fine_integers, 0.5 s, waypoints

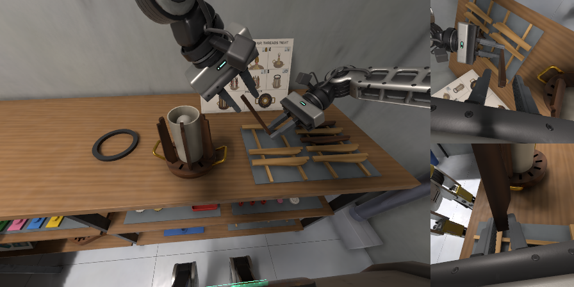R 418 -202 128, -19 76 -62, 97 24 0, 20. L 391 -94 260, 15 -59 -79, -19 77 -61, 36. Base. Head -5 48. Camera 119 -7 428, 67 -6 -74, -9 -100 0
41816,-20231,12776,-14376,-18357,-6977,1978,39135,-9408,26005,-3550,28749,-9719,3626,0,0,0,-885,8360

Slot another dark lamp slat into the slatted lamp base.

41817,-20225,12777,-14372,-18350,-6980,0,39174,-9471,26009,-3544,28731,-9708,666,6,1,0,-881,8355
